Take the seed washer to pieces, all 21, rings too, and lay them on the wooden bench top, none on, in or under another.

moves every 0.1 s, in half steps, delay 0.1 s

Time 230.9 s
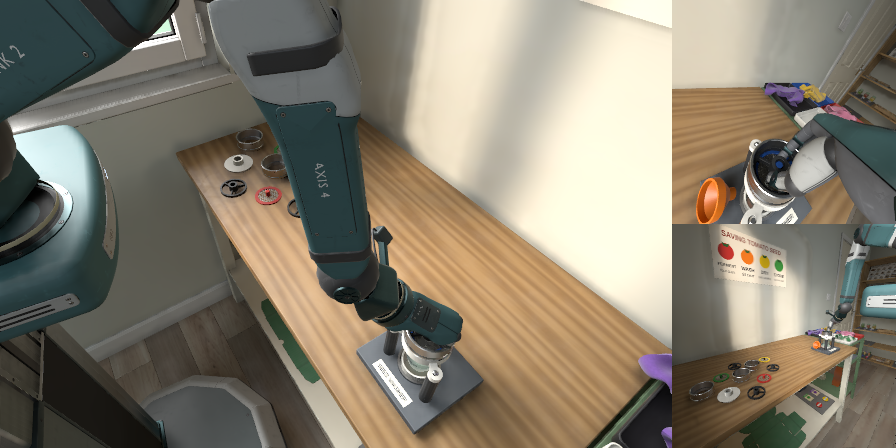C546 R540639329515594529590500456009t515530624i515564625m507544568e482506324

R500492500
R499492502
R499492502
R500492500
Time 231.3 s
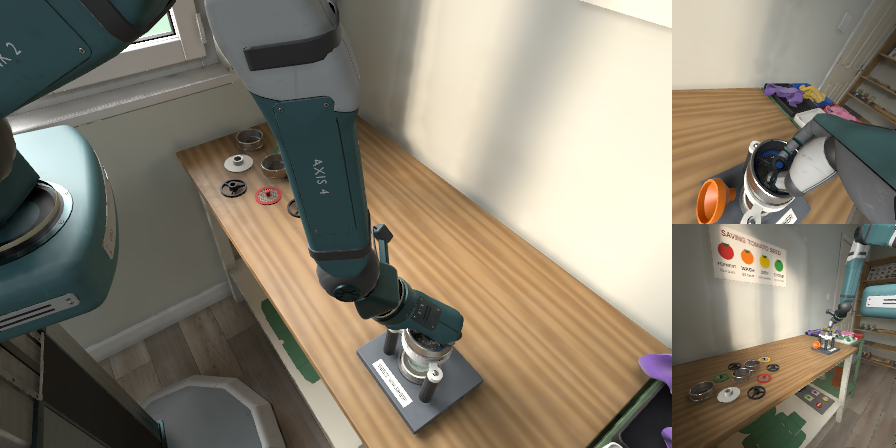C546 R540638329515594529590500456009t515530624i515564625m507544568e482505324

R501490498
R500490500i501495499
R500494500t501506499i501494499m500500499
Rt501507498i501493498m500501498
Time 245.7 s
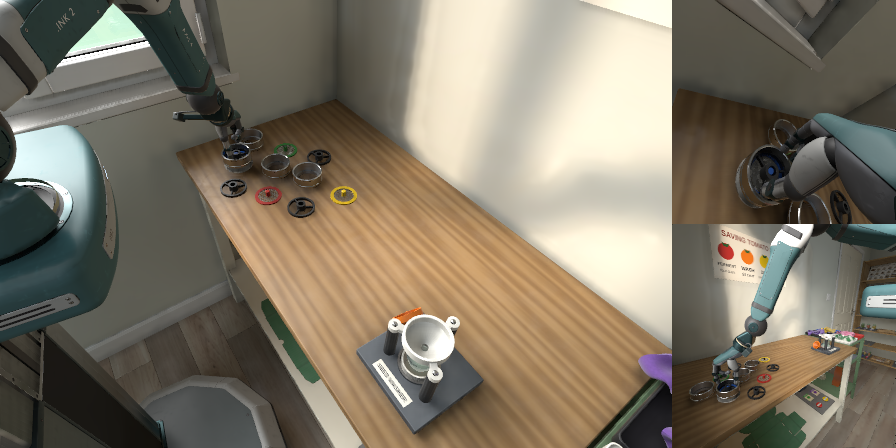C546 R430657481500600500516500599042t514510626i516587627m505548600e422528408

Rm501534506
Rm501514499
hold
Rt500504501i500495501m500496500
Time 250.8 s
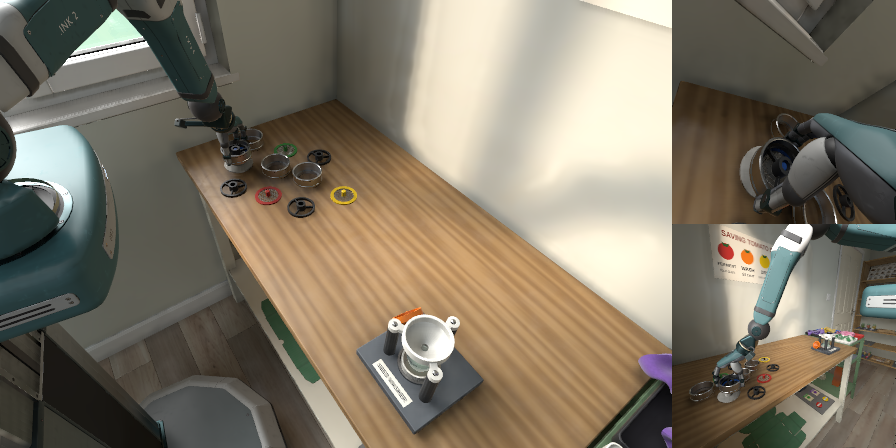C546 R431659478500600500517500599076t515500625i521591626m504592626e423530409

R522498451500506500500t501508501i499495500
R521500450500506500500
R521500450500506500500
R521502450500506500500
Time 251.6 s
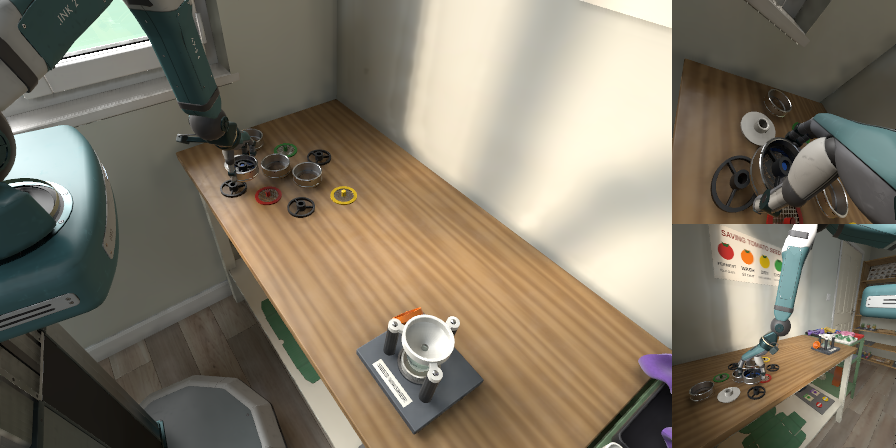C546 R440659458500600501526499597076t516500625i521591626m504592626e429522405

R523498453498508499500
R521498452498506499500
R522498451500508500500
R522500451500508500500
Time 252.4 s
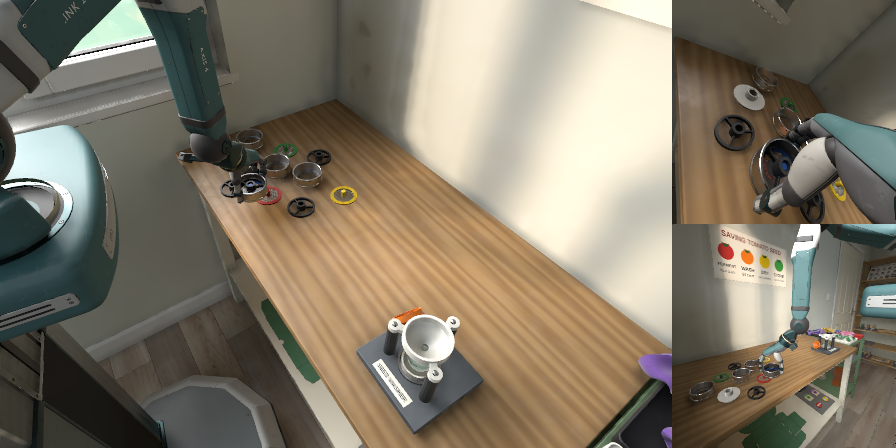C546 R448659438500600501536499593076t516500625i521591626m504592626e437519401

R521500452499510502500
R521500452500510500500
R522500451500510500500
R522502451498510499500
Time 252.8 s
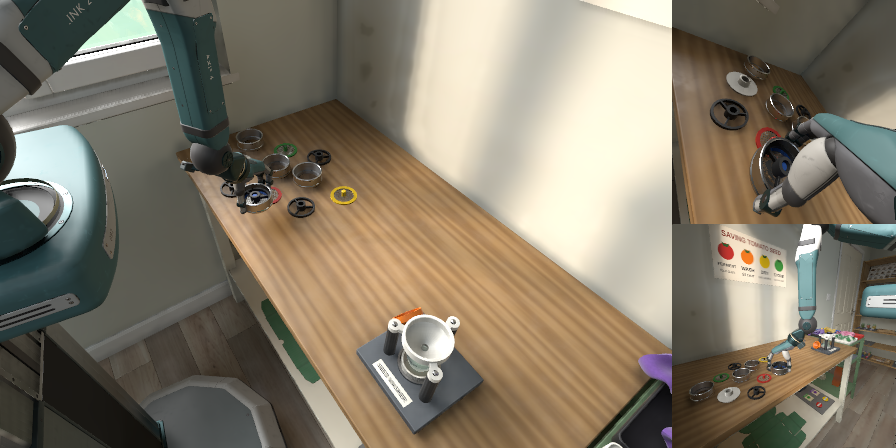C546 R452659428500600501543499590076t516500625i521591626m504592626e442518399

R521512457498508499500
R517522464500508500500
R511530479
R505532491
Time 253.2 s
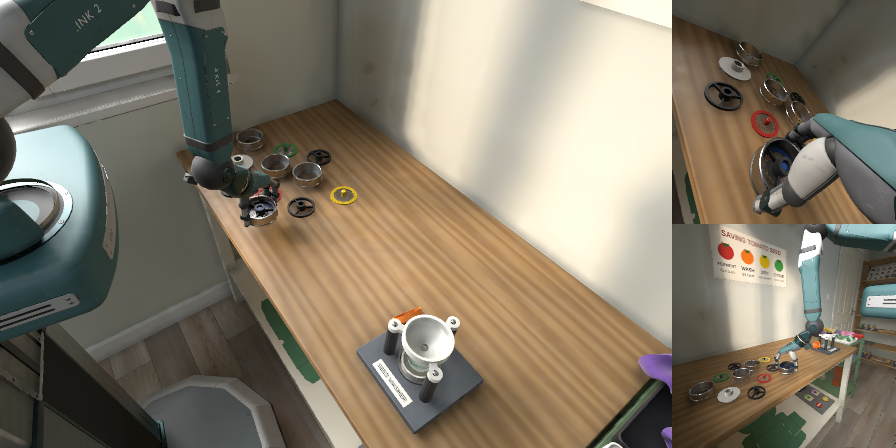C546 R456662420500600501549500587076t516500625i521591626m504592626e447521398

R503526499
R502518501
R500510500
R500502500500500500500
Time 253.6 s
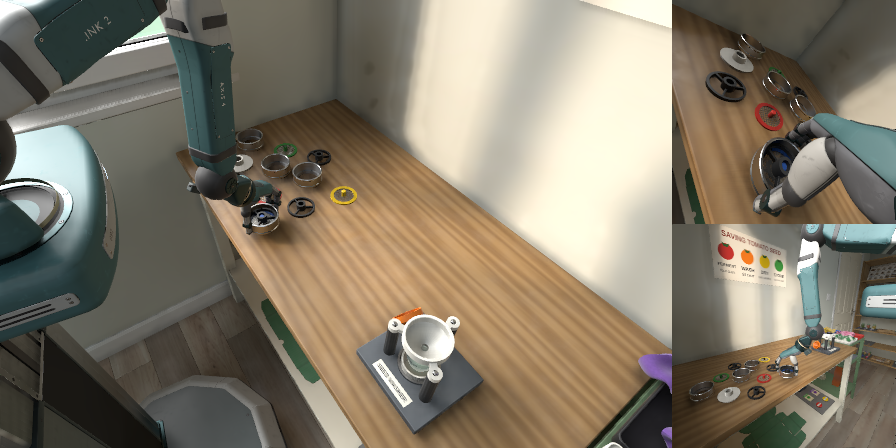C546 R456667420500600500549500587076t516500625i521591626m504592626e449527399

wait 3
R500502500
R500504500
R500506500
R500506500
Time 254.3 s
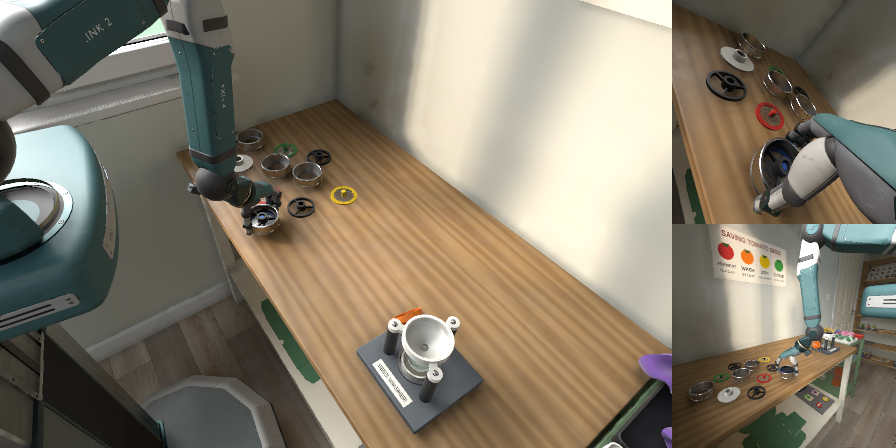C546 R456668420500600500549500587076t516500625i521591626m504592626e449527399

R500506500
R500504500
R500504500
R500504500
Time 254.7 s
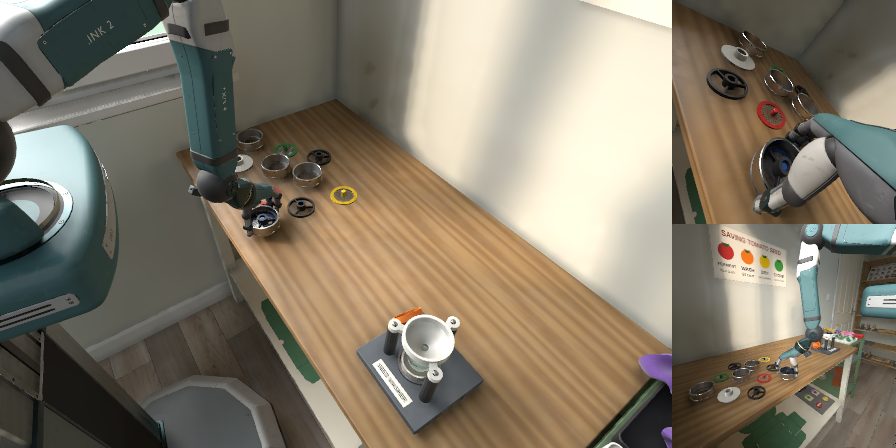C546 R456669420500600500549500587076t516500625i521591626m504592626e449529399

R500504500
R500506500
R500500500
Rt499509500i500495500m500497499
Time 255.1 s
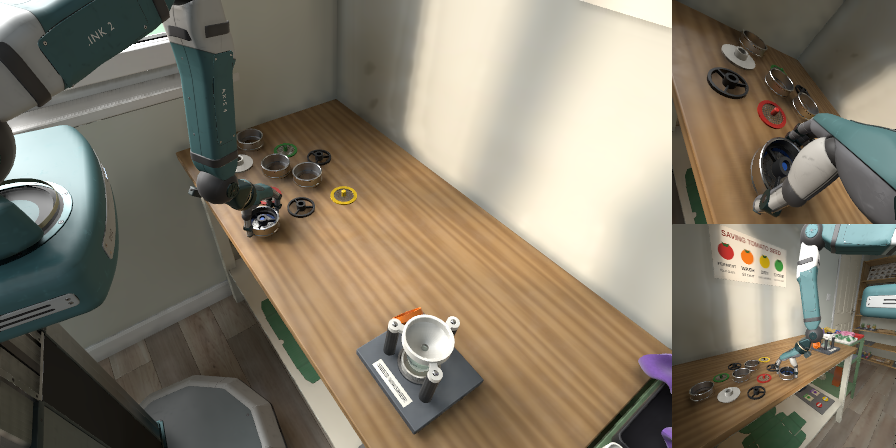C546 R456670420500600501549499587076t516500625i521591626m504592626e449529400

hold
hold
R500498500
hold
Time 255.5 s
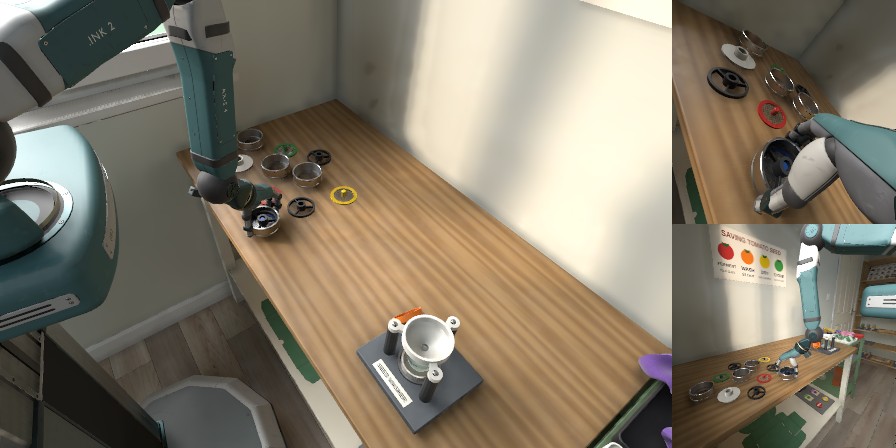C546 R456670420500600500549500587076t515500624i521591625m504592625e449529399

Rt500507501i500496500m500497500
Rt500503500i500498500m500499500
Rt500499500i500501500m500501500
Rt500497500i500503500m500503500
Rt500496500i500505500m500505500
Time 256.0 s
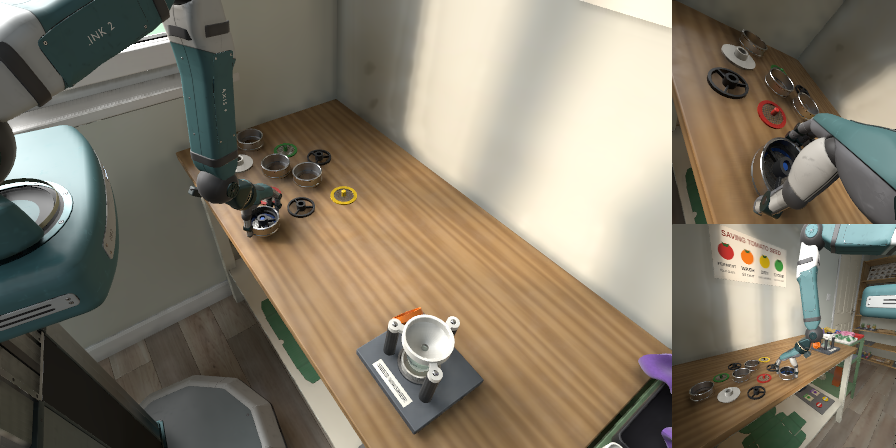C546 R456670420500600500549500587078t515499624i521591625m504592625e449529399

Rt500490499i500512499m500511500
Rt500492499i500509500
Rt500496499i500506499m500506500
hold
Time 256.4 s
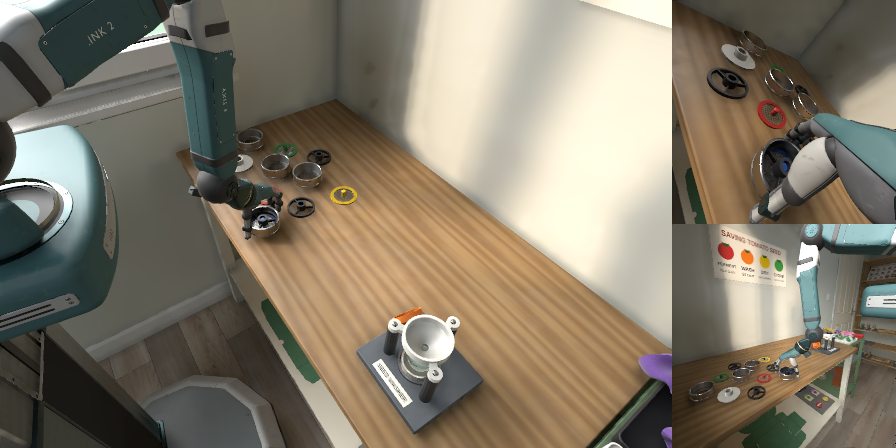C546 R456669420500600500549500587096t515490624i521603625m504603625e449529399

hold
hold
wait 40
R500494500
R501488498
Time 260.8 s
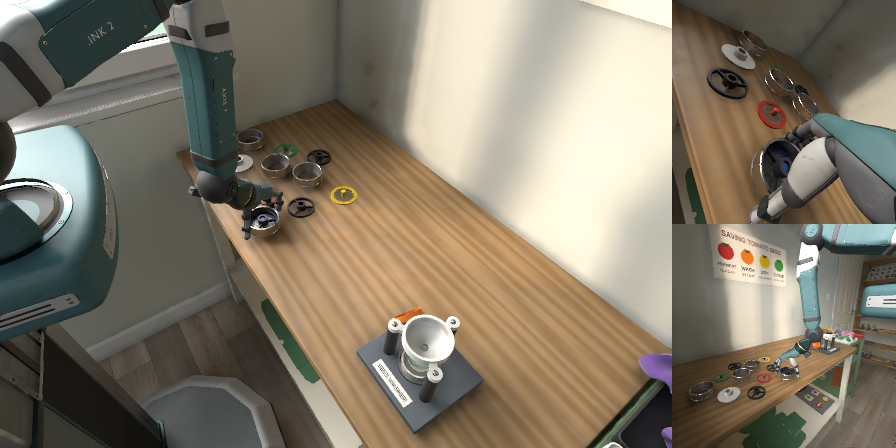C546 R456669420500600500549500587096t515490623i521600626m504604625e449529399

R501480498
R499474497499502502500
R501474498503508504500
R502480496505514507500
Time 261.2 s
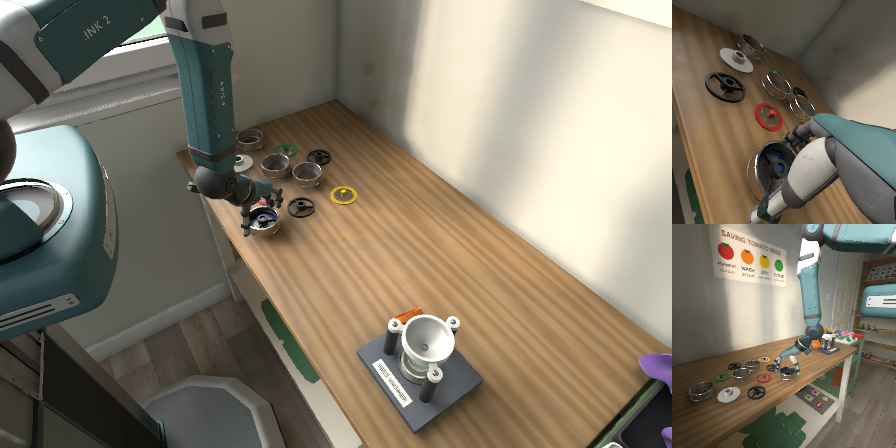C546 R456666420500600500549500587096t515490623i521600626m504604625e449525398

R502486496507516508500
R504490497506518510500
R504490497506518510500
R504490497507518508500
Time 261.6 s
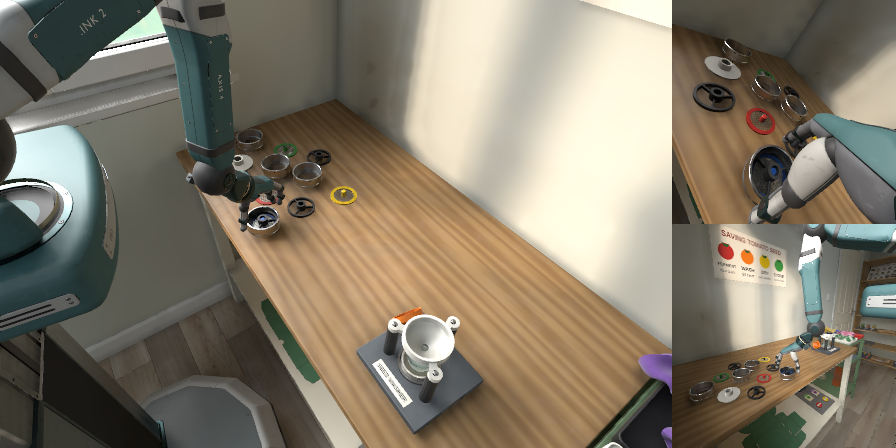C546 R456662420494600505558499581096t515490623i521600626m504604625e449522397

R504492497507516508500
R504494497505512507500
R502494496504510505500
R499496497503506504500
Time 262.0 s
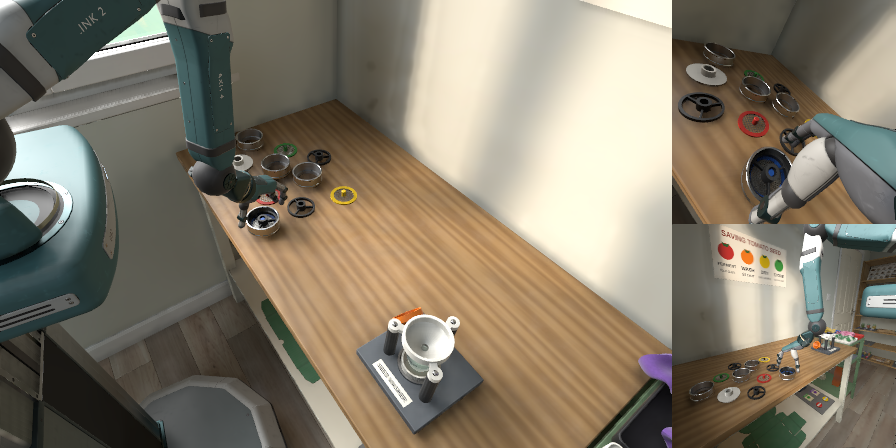C546 R457661419489599510567500574096t515490623i521600626m504604625e450521396

R499498497501504503500
hold
hold
hold
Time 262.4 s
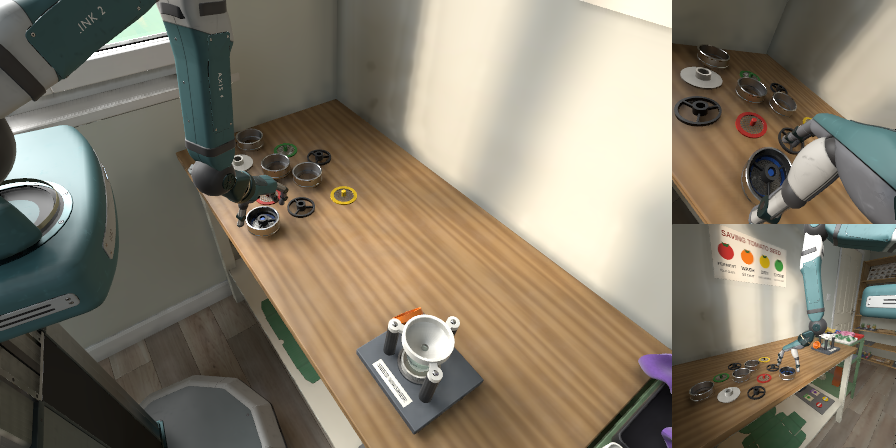C546 R457660419487598512569500572096t515490623i521600626m504604625e450521396

Rm500496500
Rt500499500i498505498m500477497
Ri496506498m501451480
Rt500498500i495506498m502450460
Rm501468458
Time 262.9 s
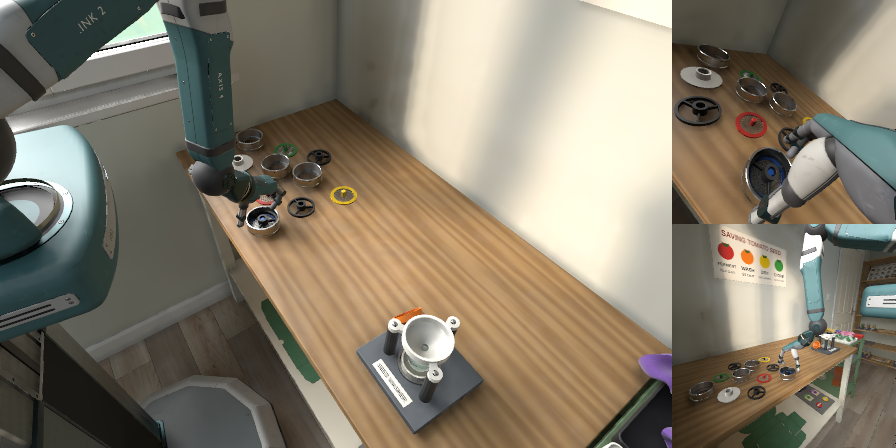C546 R457660419487598512569500572080t515489623i518602625m505565613e450521396

Rm501488474
hold
Rm501498494
hold
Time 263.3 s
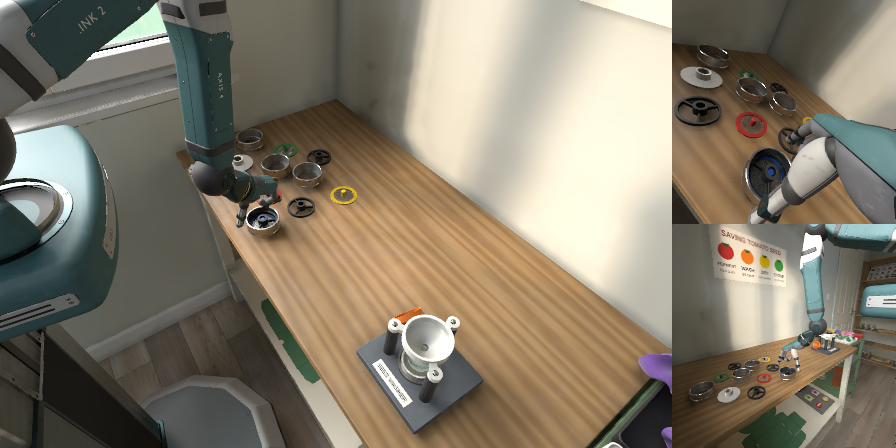C546 R457660419487598512569500572071t515488623i516604624m506544577e450521396

Rm500500497
hold
Rt500503501i499498501
Rt500516501i499487501
R500500500502502501500t500511501i500488501
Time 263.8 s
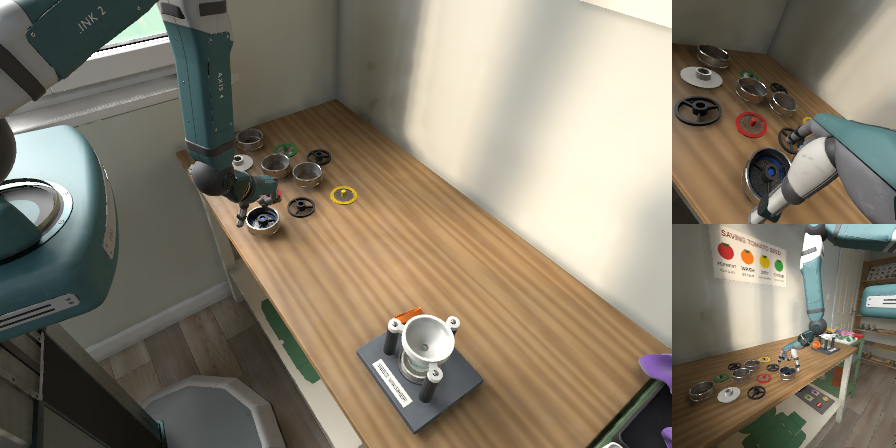C546 R457660419487598512569500572068t515489624i515602625m506544574e450521396

R500502500504504502500t500512500i500488500
R500504500504504502500t500511500i500489500
R502504501504506502500t500513500i500489500
R503504499504506505500t500512500i500489500
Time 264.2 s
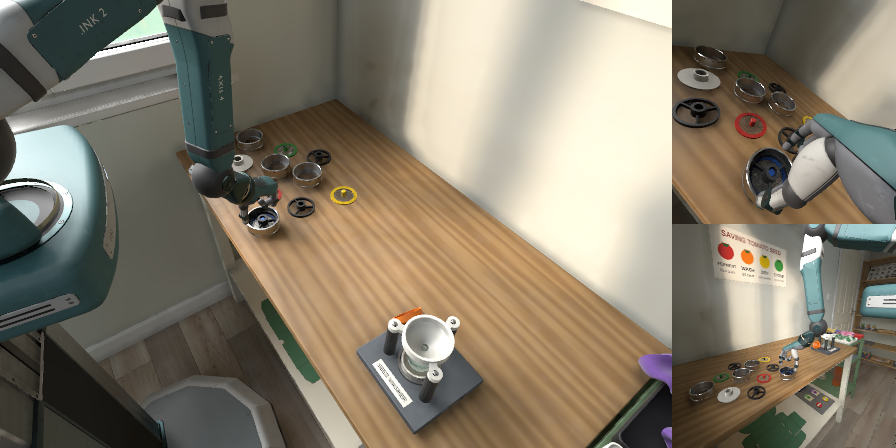C546 R457661419487598514571500570042t515507625i515585626m506544574e450522396

R501504498504508505500t500511500i500489500
R499504497504508505500t500509500i500488500
R499504497504508505500t500509500i500494500
R501504498505508503500t500501500
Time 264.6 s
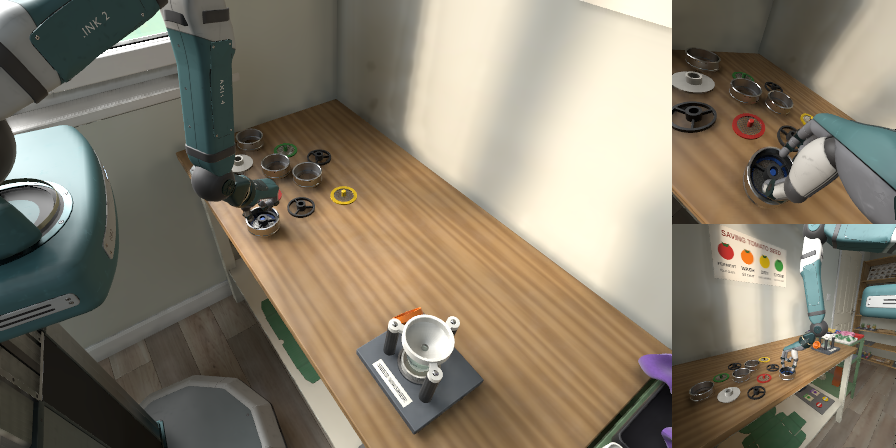C546 R457661419484597518575500566022t515520625i515571626m506544574e451523397

R503504499505508503500t501503499i501493499m500500499
R501504498504508505500t500504500i500497500m501500500
R500504500504508505500t500503499i500496499m500500499
R501502498505508503500t500507499i500494499m500500498
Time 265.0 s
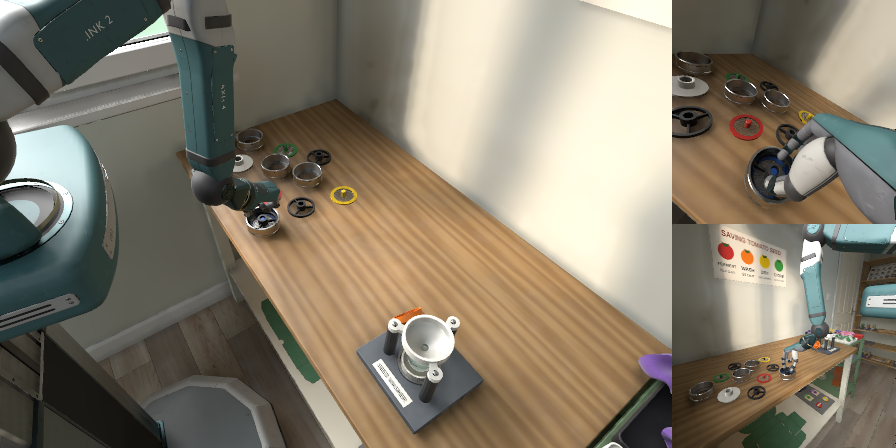C546 R457662419483596522579500562015t515525624i516566625m507543574e452525397

R501502498505506503500t500501500i500501500m500500501
R501502498504506502500
R502502501503504504500
R502502501502504501500
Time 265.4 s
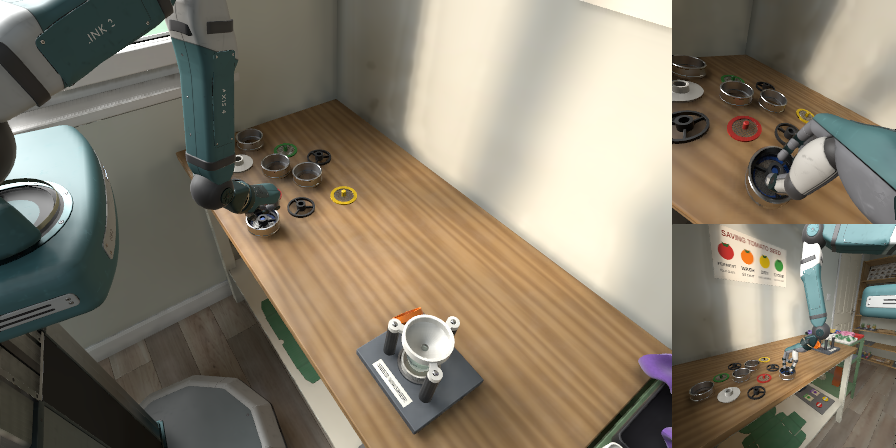C546 R457663419482595526581500558013t515527624i516566625m507543574e452527397

R501502498502502501500
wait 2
R500500500
R500502500
R500506500
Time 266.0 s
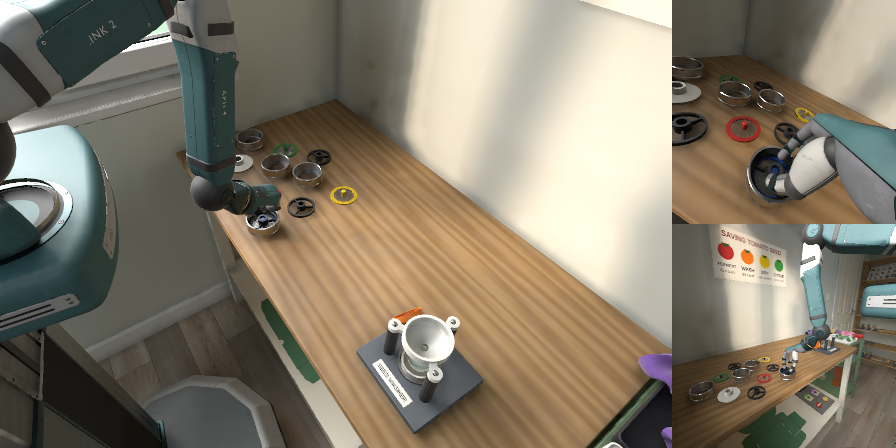C546 R457663419482594527582500557014t515526624i516567625m507544575e452527397

R500508500
R500510500
R500510500
R500510500
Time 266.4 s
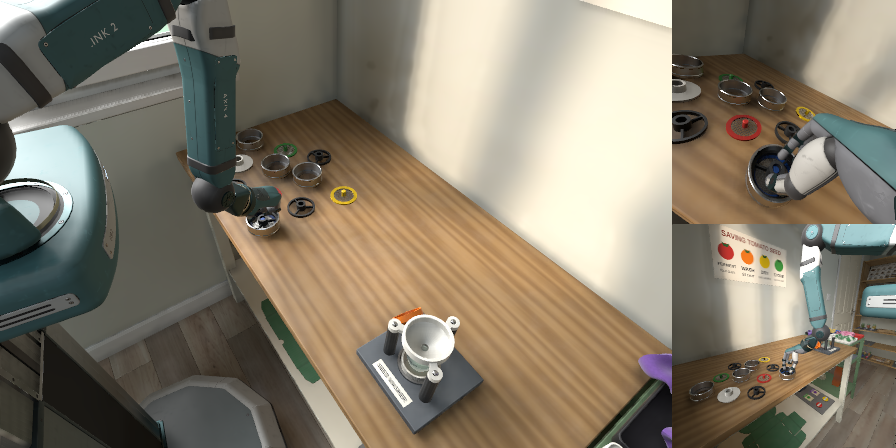C546 R457664419481594527582500557014t515526624i516567625m507544575e453529397

R498508499
R498508499
R500508500
R501510498
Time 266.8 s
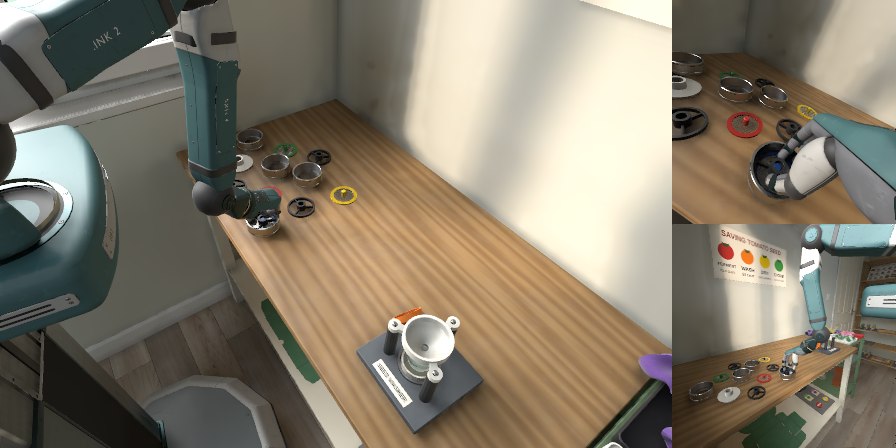C546 R457666419481594527582500557014t515526624i516567625m507544575e453531398

R501508498
hold
R500500500
hold
